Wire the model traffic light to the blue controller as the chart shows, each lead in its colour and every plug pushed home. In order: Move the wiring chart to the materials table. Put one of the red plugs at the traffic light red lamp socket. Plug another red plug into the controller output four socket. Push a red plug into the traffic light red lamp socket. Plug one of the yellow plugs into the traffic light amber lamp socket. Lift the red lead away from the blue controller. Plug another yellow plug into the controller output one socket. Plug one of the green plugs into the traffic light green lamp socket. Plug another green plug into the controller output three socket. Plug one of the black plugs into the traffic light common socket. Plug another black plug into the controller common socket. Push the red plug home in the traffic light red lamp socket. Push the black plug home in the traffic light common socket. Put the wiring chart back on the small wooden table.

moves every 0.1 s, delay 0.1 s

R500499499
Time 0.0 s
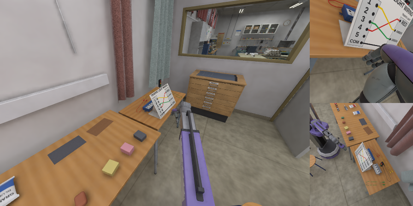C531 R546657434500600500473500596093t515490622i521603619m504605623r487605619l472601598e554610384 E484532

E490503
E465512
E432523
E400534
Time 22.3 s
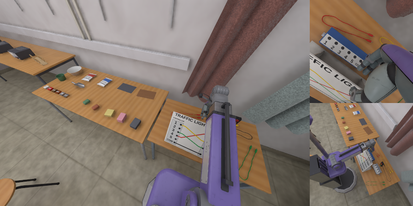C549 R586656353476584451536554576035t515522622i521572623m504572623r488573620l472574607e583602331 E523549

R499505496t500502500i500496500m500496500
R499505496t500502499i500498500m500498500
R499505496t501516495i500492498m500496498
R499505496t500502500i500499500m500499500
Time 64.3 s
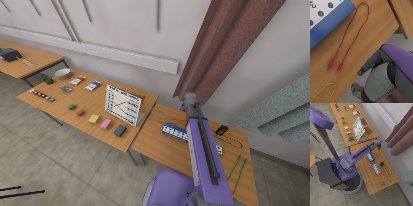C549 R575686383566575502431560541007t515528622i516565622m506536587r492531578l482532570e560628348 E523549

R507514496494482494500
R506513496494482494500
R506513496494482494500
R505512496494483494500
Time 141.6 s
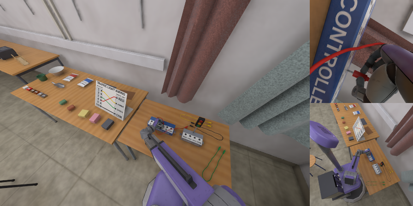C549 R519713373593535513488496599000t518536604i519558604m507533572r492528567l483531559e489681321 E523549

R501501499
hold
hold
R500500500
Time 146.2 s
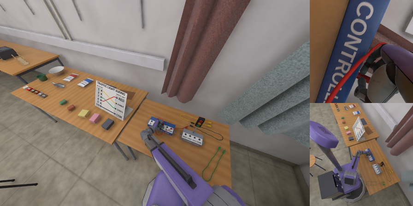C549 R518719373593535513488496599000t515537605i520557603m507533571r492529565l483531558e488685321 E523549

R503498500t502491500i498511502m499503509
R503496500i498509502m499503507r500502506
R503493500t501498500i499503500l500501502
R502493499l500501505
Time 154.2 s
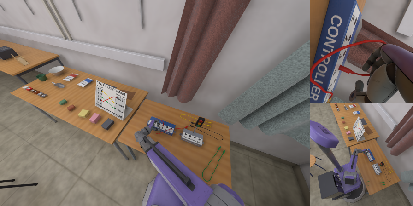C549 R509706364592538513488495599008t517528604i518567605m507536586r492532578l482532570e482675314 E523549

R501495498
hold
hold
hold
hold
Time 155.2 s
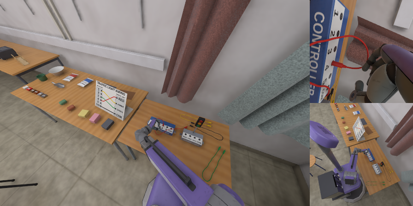C549 R510700363588547511493490599008t517529604i518567605m507536587r492532578l482532570e484665312 E523549

R510476501509506517500
R510479502508507516500
R510483504507508515500
R510486506507509515500
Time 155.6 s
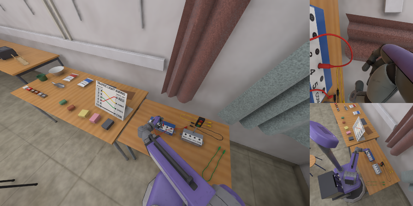C549 R513692364576564512504478597008t517529604i518567605m507536587r492532578l482532570e491654311 E523549

R511488508507510515500
R512488510506511515500
R513489510506512514500
R515489510506512513500
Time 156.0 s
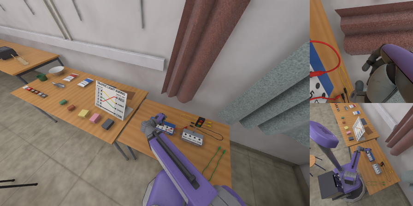C549 R516688366562578509521472594008t517529604i518567605m507536587r492532578l482532570e495647314 E523549

R516490509506512513500
R517490509506512514500
R518490509506513514500
R519491509506513513500
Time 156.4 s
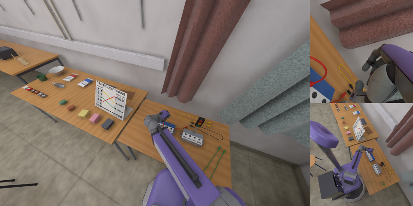C549 R521684370548587506542471586008t517529604i518567605m507536587r492532578l482532570e500641320 E523549

R520492508506513513500
R520493507506513513500
R520494507505513513500
R520496506505513513500
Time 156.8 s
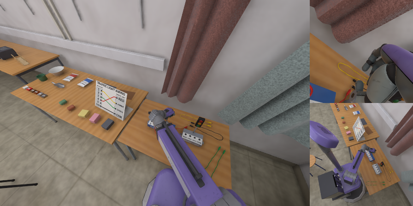C549 R528682373533594506561474575008t517529604i518567605m507536587r492532578l482532570e508636324 E523549

R520499505505514513500
R520501503505514512500
R520503503505515511500
R519505502504515511500
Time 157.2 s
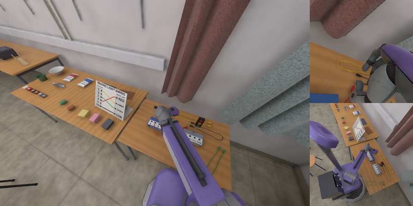C549 R535681376517598508577482561008t517529604i518567605m507536587r492532578l482532570e515633328 E523549

R519507502504515511500
R518507503503515511500
R518508503503516510500
R518507504502517509500
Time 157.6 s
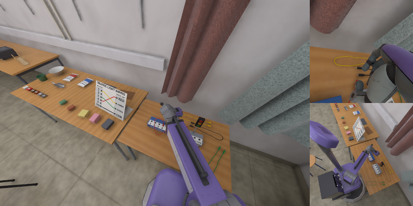C549 R541684377504599511590492543008t517529604i518567605m507536587r492532578l482532570e522633332 E523549

R518508504502517509500
R518507505501517509500
R517507505501517508500
R517507506500518508500
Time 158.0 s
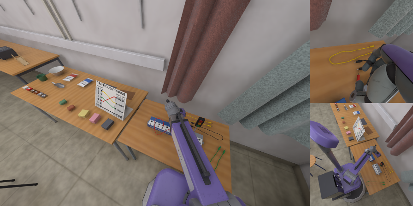C549 R548687379494599514598503521008t517529604i518567605m507536587r492532578l482532570e529634338 E523549

R517507506500518507500
R518508506499518507500
R517508506499518507500
R517508507499518506500
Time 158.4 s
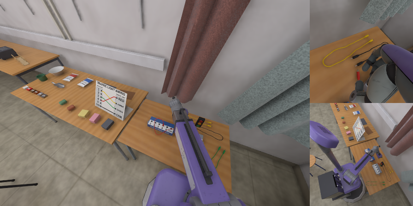C549 R554691382488598516599513497008t517529604i518567605m507536587r492532578l482532570e535635346 E523549

R517507507498519506500
R517506506498518506500
R517506506498518506500
R516506507498518505500
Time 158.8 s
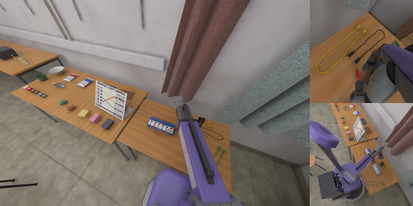C549 R560694385483597518594521473008t517529604i518567605m507536587r492532578l482532570e542636355 E523549

R515506507497518504500
R513505506497515503500
R511503504498511503500
R506501501499506502500
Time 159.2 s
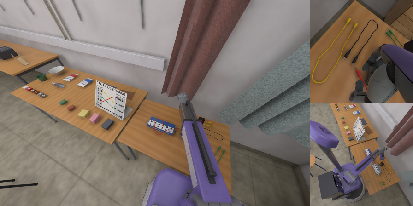C549 R566696387482597518584525451008t517529604i518567605m507536587r492532578l482532570e549638363 E523549

hold
R501499499
hold
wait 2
R502499499 B500501500
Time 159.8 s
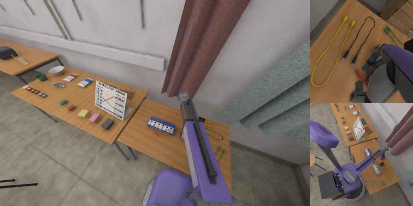C549 R567697388481597518581526447008t517529604i518567605m507536587r492532578l482532570e551638366 E523549

R503499498 B500502500
R505499498 B499504500
R506499498 B499505500
R507499497 B499506500
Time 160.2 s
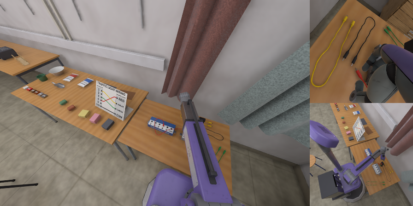C549 R568697388481597518581526447008t517529604i518567605m507536587r492532578l482532570e551638365 E523549

R508499497 B499507500
R509499497 B498509500
R510499497 B498510500
R512499496 B498511500
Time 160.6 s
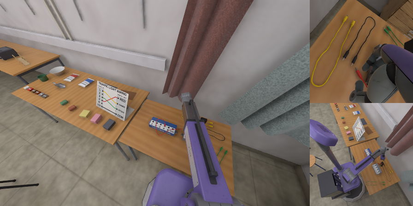C549 R572697383481596518581526447008t517529604i518567605m507536587r492532578l482532570e555638360 E523549

R514499496 B498512500
R514499496 B498512500
R514499496 B498513500
R516499495 B497514500
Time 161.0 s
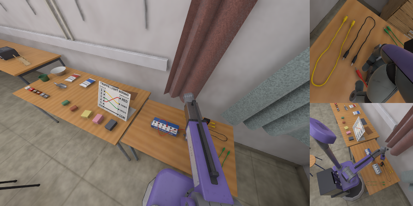C548 R580694387481596518581526448008t517529604i518567605m507536587r492532578l482532570e563635364 E523549

R517499495 B497515500
R517499495 B497515500
R518499496 B497516500
R518499495 B497517500
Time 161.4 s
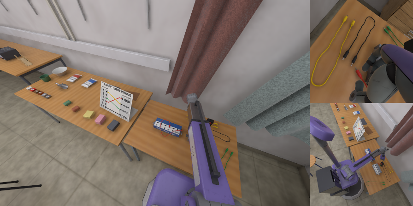C549 R587697384481596519580526446008t517529604i518567605m507536587r492532578l482532570e569638362 E523549

R518499495 B497517500
R519499495 B497517500
R520499495 B497517500
R519499495 B497517500
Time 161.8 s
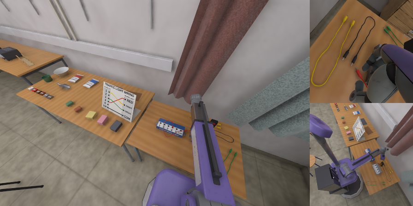C549 R589696383481596518581526447008t517529604i518567605m507536587r492532578l482532570e570637361 E523549

R519499495 B497517500
R519499494 B497517500
R518499495 B497517500
R518499495 B497517500
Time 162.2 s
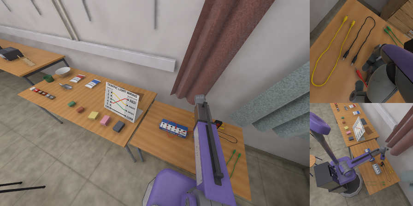C549 R600695383481596518581526447008t517529604i518567605m507536587r492532578l482532570e580636361 E523549

R517499495 B497516500
R517499495 B497515500
R517499495 B497515500
R516499496 B498515501
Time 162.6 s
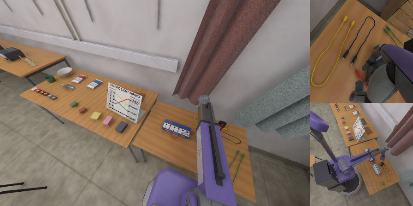C549 R609696377481596518581526448008t517529604i518567605m507536587r492532578l482532570e588637355 E523549

R515500496 B498514501
R514500496 B498512500
R513499496 B498511500
R513499496 B498511500
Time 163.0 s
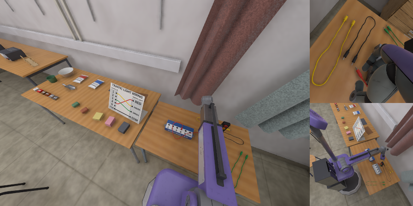C548 R610698382481596518581526447008t517529604i518567605m507536587r492532578l482532570e587639360 E523549

R511499497 B498510500
R509499497 B498509500
R508499497 B499507500
R507499497 B499506500
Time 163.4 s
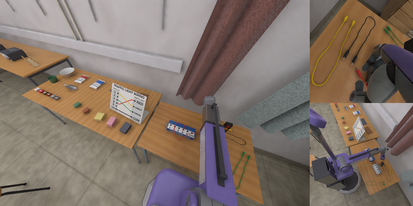C549 R615697377481596518580526446008t517529604i518567605m507536587r492532578l482532570e592638356 E523549

R506500497 B499505500
R505499498 B499504500
R503499498 B500503500
R502499499
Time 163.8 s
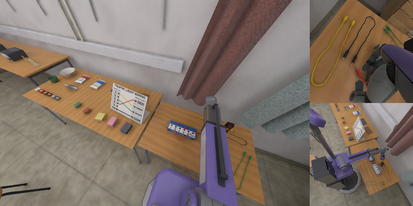C549 R617694374481597519580526446008t517529604i518567605m507536587r492532578l482532570e593636353 E523549

hold
hold
R501501498497502501500
R502504496494504503500i500499500
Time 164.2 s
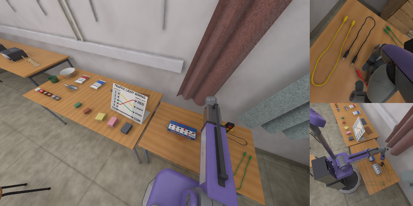C549 R617695374481597518580526446008t517529604i518567605m507536587r492532578l482532570e593635353 E523549

R503508495490507504500
R504510494488509505500
R504512494486511506500
R505512494485511506500
